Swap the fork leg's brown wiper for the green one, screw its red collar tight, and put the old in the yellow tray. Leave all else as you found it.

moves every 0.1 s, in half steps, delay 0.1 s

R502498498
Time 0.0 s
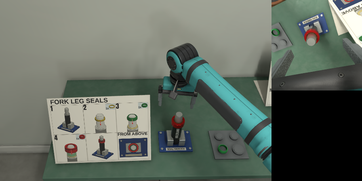C547 R536700412500600500401500514110

B499501498
B496505494
B492509488
B487514482
B483519476
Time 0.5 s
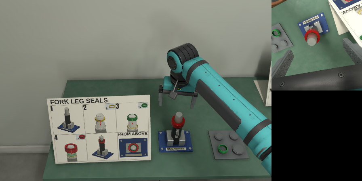C547 R536701411500600500401500517110

B479525470
B475529464
B471533458
B468537453
B465542448
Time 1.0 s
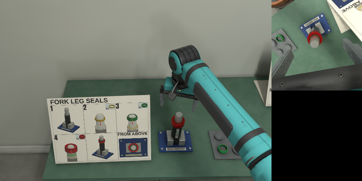C547 R537700409500600500405500530110

B463545444
B460548440
B458551437
B456554434
B455557431
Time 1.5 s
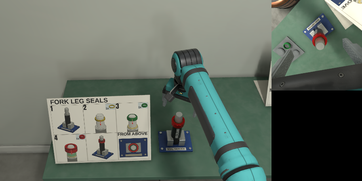C547 R538700405500600500415500552110

B453558429
B452559427
B452560426
B452561426
B451560427
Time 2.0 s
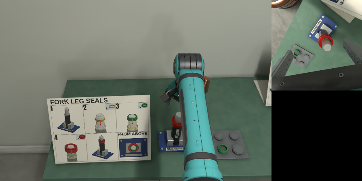C547 R539701401500600500429500571110

B452559427
B453559428
B454558430
B455555432
B457552435
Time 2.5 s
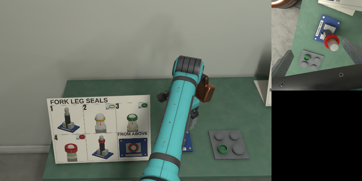C547 R538701397500600500450500586110

B459550438
B461547442
B464544446
B467540450
B470536455
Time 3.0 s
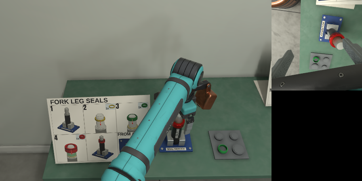C547 R536701393500600500468500595110

B473531461
B477526467
B481522472
B485517478
B489512484
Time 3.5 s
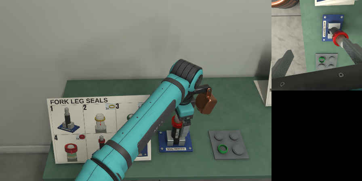C547 R535701391500600500479500598110

B493507491
hold
hold
hold
E503503
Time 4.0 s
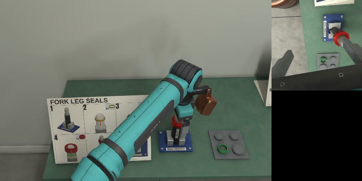C547 R535701391500600500481500598110

E518515
E536530
E545537
E536529
hold
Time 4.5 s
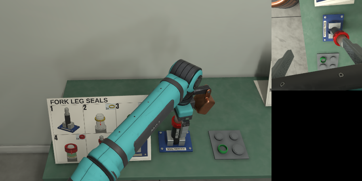C547 R535701391500600500481500598110

hold
hold
hold
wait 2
R501500506500518500500
R503502515500540500500
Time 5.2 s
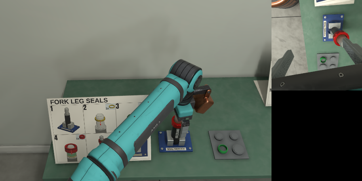C547 R535701391500600500482500598110

R507506530500572500500
R509510541500596500500
R513514548500614500500
R513514551500622500500
R514514552500626500500
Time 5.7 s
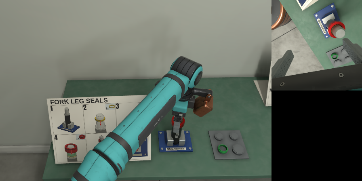C547 R537703399500600500541500591110

R513516553500628500500
R512516554500630500500
R513516554500628500500
R510518550500622500500
R509520545500612500500
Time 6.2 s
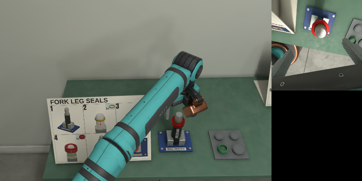C547 R540706410500600500596500529110

R505530533500592500500
R501538518500568500500
R500534508500542500500
hold
hold
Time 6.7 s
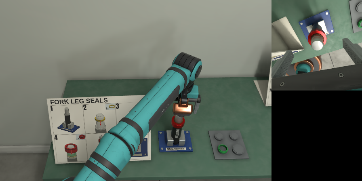C547 R541713414500600500599500485110

hold
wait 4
R497494496
R495494495
hold
R497496496
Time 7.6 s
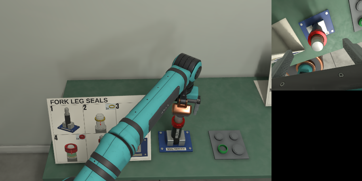C547 R541713414500600500599500484110

hold
hold
R499518496500502500460
R501538496500504500460
R501564496500504500460
R501576496502506500479
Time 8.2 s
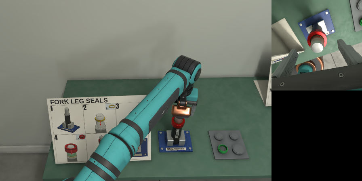C547 R541717414500600500598500482070

R501574496
R499560496
R499538496500502500500
hold
hold
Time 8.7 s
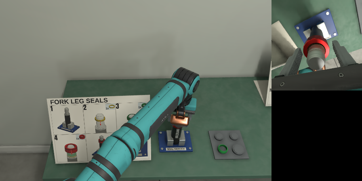C547 R541729413500600500598500480068

hold
R500498498500500500460
R500498498500500500460
R500498498500500500460
R502498498500500498490
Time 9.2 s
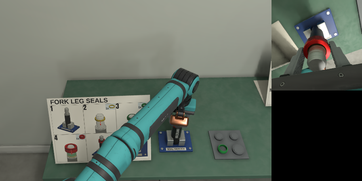C547 R541729414499600500598501480054

R502498498500500498490
R502498498500500498490
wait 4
R501498496500454498500
R501498496502408498500
R501498496502368498500
R500498496502350498500
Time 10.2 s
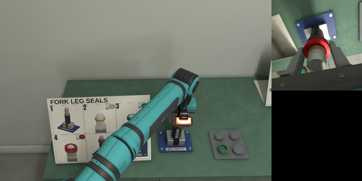C547 R541729414499600500599501514054

R501498496500344498500
R501498496501342498500
R502498497501342498500
R503498497501340499500
R503498498502340499500
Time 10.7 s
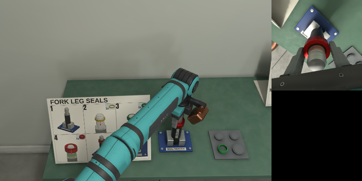C547 R541729413499600500538501592054

R503498497502340499500
R502498498502342500500
R502498498502342500500
R502498499502342500500
R503498499502342501500
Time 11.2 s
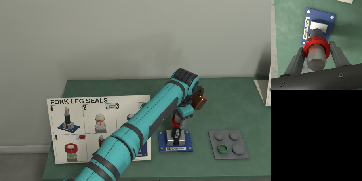C547 R541729413500600499439501579054

R503498500503342500500
R503500500503342500500
R500500500503342501500
R500500500502342501500
R500500500502342502500
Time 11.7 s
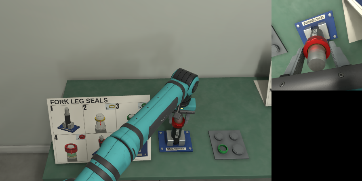C547 R541729413501600499401500488054

R500500500502340502500
R500500500501340503500
R500500500499340502500
R500500500500342500500
R499500498500342500500
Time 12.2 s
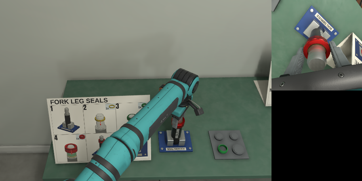C547 R541729413500600500471500404054

R497500499500342500500
R498500498500350500500
R498500498500388500500
R498500498500432500514
R499500497500470500512
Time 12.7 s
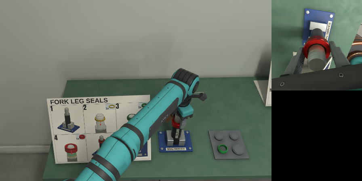C547 R541729413500600501545500411068

hold
hold
R498496499500508500500
R497496498500546500500
R497498496500592500500
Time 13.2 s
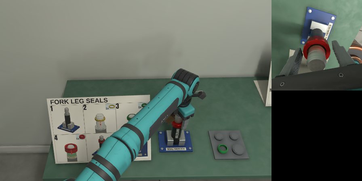C547 R541729413500600500544500410066

R497498496500628500500
R497496497500646500500
R498496498500654500500
R498496498500656500500
R498498499500658500500
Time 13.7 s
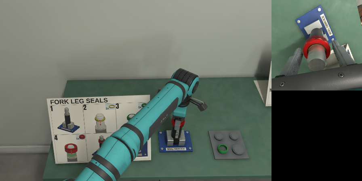C547 R541729413500600500456500410066

R497498499500656500500
R496498498500656500500
R497498497500656500500
R499498497501658498500
R501496498501658498500
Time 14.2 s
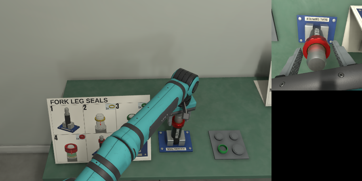C547 R541729413500600499400500493066

R500496498500658498500
R500496498500656500500
R499496498500656500500
R498496497502656499500
R497496497501658499500
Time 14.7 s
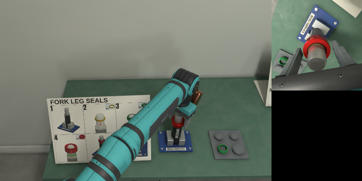C547 R541729413500600500444500583066

R498496496500658500500
R499496497500658500500
R500498498500656500500
R500498498500656500500
R498498499500656500500
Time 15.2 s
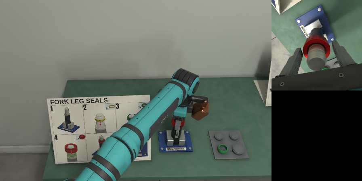C547 R541729413500600500543500590066

R497498499500658500500
R497498500498658501500
R498496499499658502500
R499496497500650500500
R499496498500610500500
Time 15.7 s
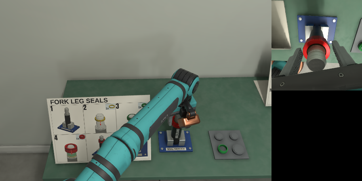C547 R541729413500600500600500508066

R498496498500564500500
hold
R498498498500510500460
R497498496500502500460
R497498496500500500460
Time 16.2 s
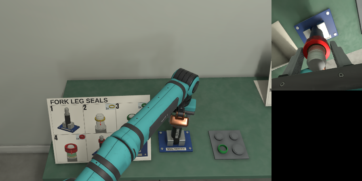C547 R541729413500600500598500480055

R499498496500500500490
R499498496500500500490
R499498496500500500490
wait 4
R499498496500454500500
R499498496500408500500
R499498496500366500500
R500498496500350500500
